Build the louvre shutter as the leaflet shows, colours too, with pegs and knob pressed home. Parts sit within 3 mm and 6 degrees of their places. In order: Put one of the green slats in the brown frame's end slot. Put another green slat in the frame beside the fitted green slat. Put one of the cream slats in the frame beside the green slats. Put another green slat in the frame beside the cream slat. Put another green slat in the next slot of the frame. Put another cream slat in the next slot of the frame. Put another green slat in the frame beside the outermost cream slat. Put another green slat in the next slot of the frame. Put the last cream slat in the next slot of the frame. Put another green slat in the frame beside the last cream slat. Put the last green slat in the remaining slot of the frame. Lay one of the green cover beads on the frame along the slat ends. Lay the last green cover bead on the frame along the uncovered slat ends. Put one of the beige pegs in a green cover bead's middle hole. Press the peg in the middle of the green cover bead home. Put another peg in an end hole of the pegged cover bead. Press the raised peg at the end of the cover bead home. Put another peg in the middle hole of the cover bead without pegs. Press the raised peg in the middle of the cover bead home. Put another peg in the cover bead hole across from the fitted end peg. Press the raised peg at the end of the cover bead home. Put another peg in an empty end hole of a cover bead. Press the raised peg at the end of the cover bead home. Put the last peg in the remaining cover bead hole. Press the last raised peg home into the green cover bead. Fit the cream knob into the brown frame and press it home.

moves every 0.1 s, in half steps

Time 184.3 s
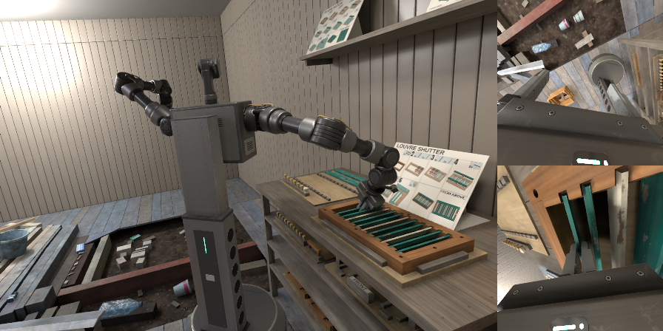C514 R602630532483582555524557422007e560539493 L364544708500600500592500462110e328465658

hold
hold
R500500500
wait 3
R500500500500500500510
R500500500500500500506
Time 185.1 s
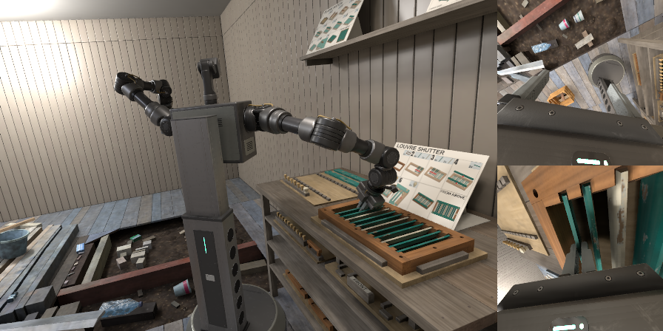C514 R602630532483582555524557422012e560539493 L364544708500600500592500462110e328465658

hold
R503490494
R505478486
R508460477
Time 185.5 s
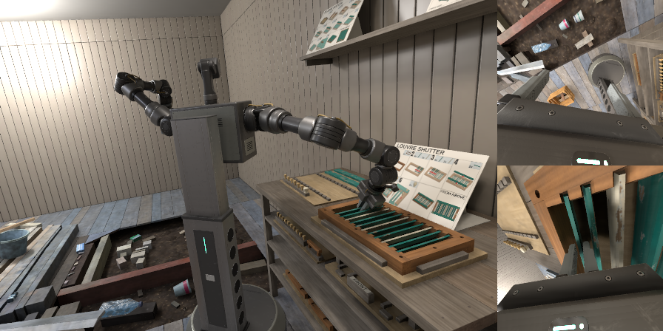C514 R602628531483582555524557422013e560537493 L364544708500600500592500462110e328465658

R509446471
R504442482
R500446504500500500510
R500462540498506502500
